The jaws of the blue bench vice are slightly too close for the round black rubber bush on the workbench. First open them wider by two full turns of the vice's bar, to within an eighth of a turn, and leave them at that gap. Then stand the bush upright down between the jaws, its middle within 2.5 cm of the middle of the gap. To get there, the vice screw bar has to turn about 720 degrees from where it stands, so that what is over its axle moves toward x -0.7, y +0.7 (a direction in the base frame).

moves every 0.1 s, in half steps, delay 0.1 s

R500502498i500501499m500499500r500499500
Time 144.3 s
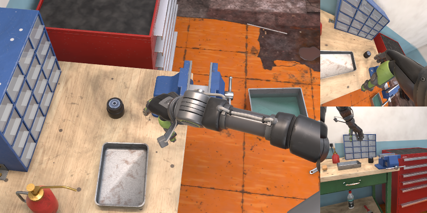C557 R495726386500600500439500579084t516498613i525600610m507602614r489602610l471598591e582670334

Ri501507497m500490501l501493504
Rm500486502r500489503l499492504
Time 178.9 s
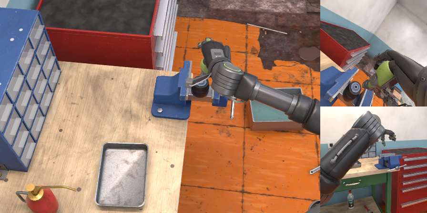C557 R527732443486592537501462593076t517504613i525595611m507597614r488546564l474544558e603716367

hold
hold
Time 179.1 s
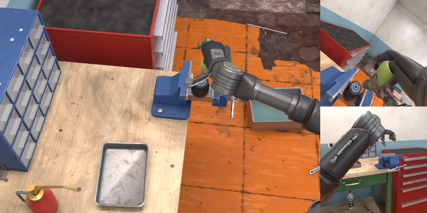C557 R527732443486592537501462593076t517504613i525595611m507597614r488546564l474544558e603716367

hold
hold
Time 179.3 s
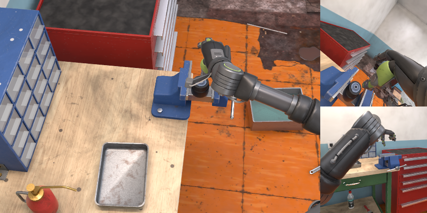C557 R527732443486592537501462593076t517504613i525595611m507597614r488546564l474544558e603716367

hold
hold
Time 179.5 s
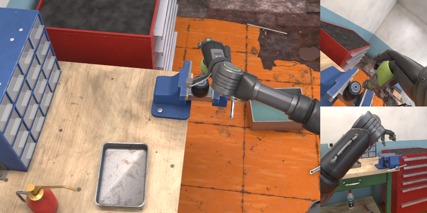C557 R527732443486592537501462593076t517504613i525595611m507597614r488546564l474544558e603716367

hold
hold
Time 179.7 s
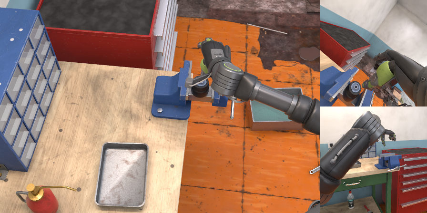C557 R527732443486592537501462593076t517504613i525595611m507597614r488546564l474544558e603716367

done
